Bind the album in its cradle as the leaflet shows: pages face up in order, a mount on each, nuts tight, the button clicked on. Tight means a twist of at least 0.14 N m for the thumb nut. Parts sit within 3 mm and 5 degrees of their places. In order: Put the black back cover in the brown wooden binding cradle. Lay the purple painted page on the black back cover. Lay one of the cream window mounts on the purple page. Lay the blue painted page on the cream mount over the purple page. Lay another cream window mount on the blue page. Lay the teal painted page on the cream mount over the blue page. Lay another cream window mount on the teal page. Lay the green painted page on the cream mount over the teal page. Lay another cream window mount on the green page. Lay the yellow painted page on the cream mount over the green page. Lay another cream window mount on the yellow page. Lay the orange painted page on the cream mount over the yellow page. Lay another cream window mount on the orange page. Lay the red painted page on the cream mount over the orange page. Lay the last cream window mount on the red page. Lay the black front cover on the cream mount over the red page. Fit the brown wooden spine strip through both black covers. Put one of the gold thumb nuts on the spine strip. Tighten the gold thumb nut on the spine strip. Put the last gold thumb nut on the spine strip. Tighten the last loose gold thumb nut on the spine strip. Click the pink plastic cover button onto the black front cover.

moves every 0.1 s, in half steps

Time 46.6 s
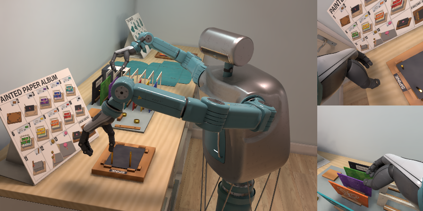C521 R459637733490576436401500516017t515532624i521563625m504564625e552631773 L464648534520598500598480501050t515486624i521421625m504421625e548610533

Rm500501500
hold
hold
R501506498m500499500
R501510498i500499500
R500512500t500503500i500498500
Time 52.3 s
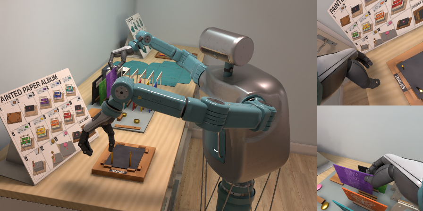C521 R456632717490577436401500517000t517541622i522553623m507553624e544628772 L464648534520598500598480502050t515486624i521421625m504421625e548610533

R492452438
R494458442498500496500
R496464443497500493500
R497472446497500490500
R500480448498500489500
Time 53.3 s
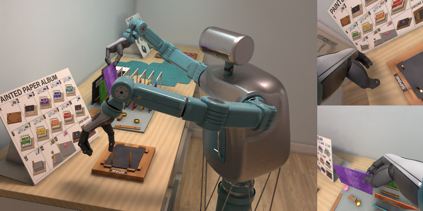C521 R457620689507574433404524516000t517541622i522553623m507553624e521618761 L464648534520598500598480502050t515486624i521421625m504421625e548609534

R510512458494500471500
R510510458495498472500e471484475 Le498500499
R512510459495498472500
R510510458495500472500
R510512458495500472500
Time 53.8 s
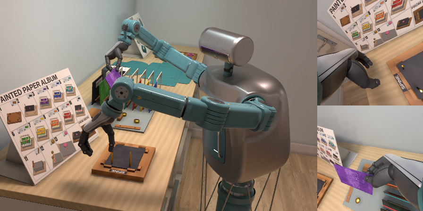C521 R461623677527566430414549514000t517541622i522553623m507553624e513615754 L464648534520598500598480501050t515486624i521421625m504421625e548610533

R510512458495500472500
R510512458495500472500
R512514459495500472500 L500500500
R512512459495500472500t503528485m498485492
R512512459495500472500
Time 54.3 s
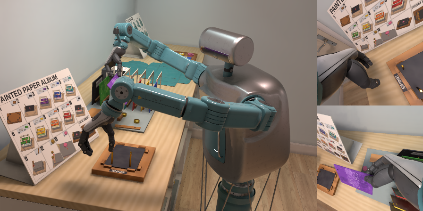C521 R464626667541556428428568512000t517541622i522553623m507552624e506614747 L464648534520598500598480502050t515486624i521421625m504421625e548610533

R511512456495500472500
R511512456495500472500t503529485m501489494e481496475
R512512459495500472500
R511510464496502475500
R510510468495500479500
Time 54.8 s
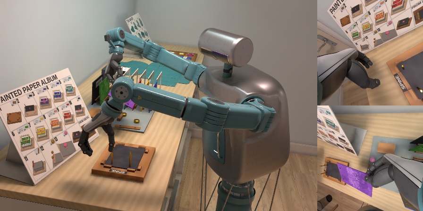C521 R468628656554540426448585509000t517541622i521553623m506551624e500614739 L464648534520598500598480502050t515486624i521421625m504421625e548610533

R507508476496500485500t502529485m499488493
R504506483496500488500
R503504492
R502502497500500497500t501529484m497487492
hold
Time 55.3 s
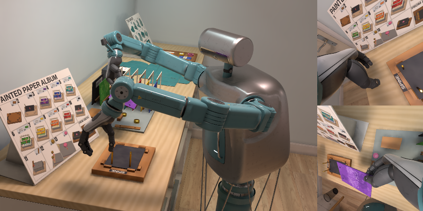C521 R470630651558532425459591507000t518541623i522553623m507551624e499615737 L464648534520598500598480502050t515486624i521421625m504421625e548610533

hold
R502502487501500498500m500490494
R504506471501500496500
R506510453500500493500
R509514443499500492500
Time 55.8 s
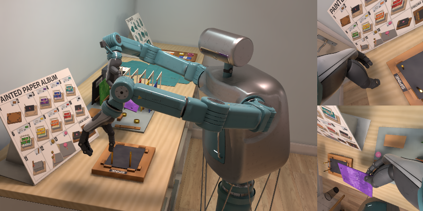C521 R470631647558531425461592507000t517541623i521553623m503550624e496615733 L464648534520598500598480502050t515486624i521421625m504421625e548610533

R511514439500500490500
R511514436500500490500t501529485
R511512436500500490500
R511512436500502490500
R511514436500502490500e486498454
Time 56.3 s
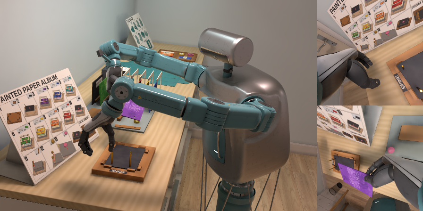C521 R473634630561525425469595507000t517541623i521553623m503550624e491617721 L464648534520598500598480502050t515486624i521421625m504421625e548610533

R511516436500500490500
R511516436499500492500
R506518436499500492500
R503518436500500493500t500529484i498482490
R503518436500500493500
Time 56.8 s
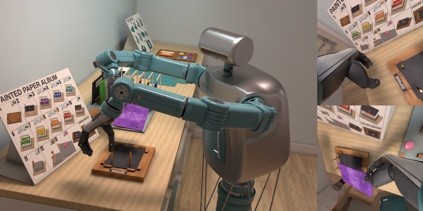C521 R476639611564519425478597507000t517541623i521553623m503550624e488618706 L464648534520598500598480502050t515486624i521421625m504421625e548610533

R502518438500502493500
R500520438
R498518444500500497500
R500516451500500497500e503502451
R501514464
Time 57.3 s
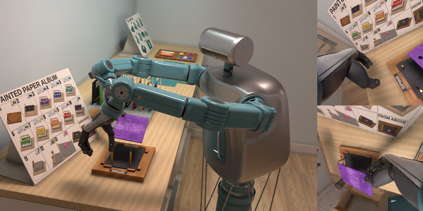C521 R476643597564517425483598507000t517541623i522553623m503551624e488620691 L464648534520598500598480502050t515486624i521421625m504421625e548610533

R500510476498502499500
R499506487
Rt499529485
hold
hold
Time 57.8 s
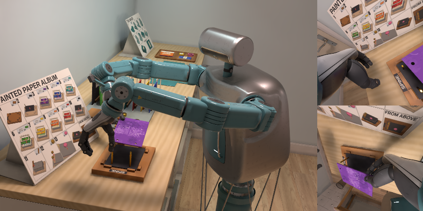C521 R476645592564516425484598507000t516541623i522553623m503551624e488621687 L464648534520598500598480502050t515486624i521421625m504421625e548610533

R498502499
R496506495500502497500
R497512490498502496500
R496514488497504498500
R495516487497504498500
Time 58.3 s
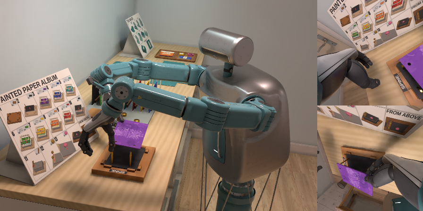C521 R476647590563514424485599506000t516541623i522553623m503551624e488623686 L464648534520598500598480502050t515486624i521421625m504421625e548610533

R496516488495504497500
R495514489495504497500
R494512491
R496510492498502499500
R499506494498502499500
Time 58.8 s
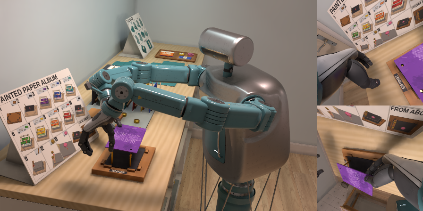C521 R474650587561510421488599503000t516541623i522553623m503551624e488626684 L464648534520598500598480502050t515486624i521421625m504421625e548610533

hold
hold
R500500500
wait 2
R500502500
R500504500
R500506500
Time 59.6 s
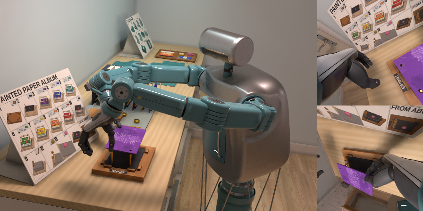C521 R474651587561509421488599503000t516541623i522553623m503551624e488626684 L464648534520598500598480502050t515486624i521421625m504421625e548610533

R500508500
R499508502
R499508502t498529485i498481490m502489494
R500506500
R500506500
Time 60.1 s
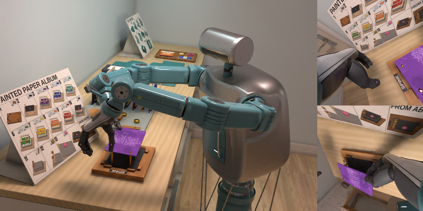C521 R474653587561509421488599503000t515541623i520553623m503551624e488628685 L464648534520598500598480502050t515486624i521421625m504421625e548610533

R500504500
R500504500
hold
hold
hold
R500502500
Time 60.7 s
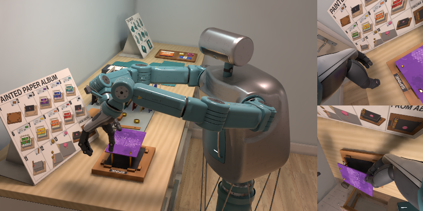C521 R474654587561509421488599503000t515541623i519553623m503551624e488628685 L464648534520598500598480502050t515486624i521421625m504421625e548610533

R500504500
R500508500
R500510500500498500500
R500512500
R501510498
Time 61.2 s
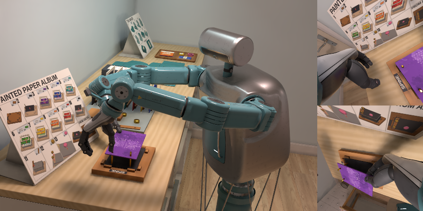C521 R474656587561510422488599503000t515541623i519553623m503551624e488629684 L464648534520598500598480502050t515486624i521421625m504421625e548610533

R500508500
R500506500
hold
hold
Rt498528485i500480489
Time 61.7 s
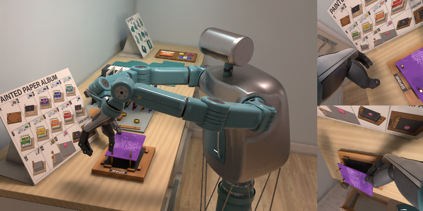C521 R474657587561510422488599503000t515541623i519553623m503551624e488630684 L464648534520598500598480502050t515486624i521421625m504421625e548610533

hold
Rt498522489i500485492m501492495
Rt499508497i499495498m501497498
Rt500499500i499501500m500501500
Rt500499500i498502500
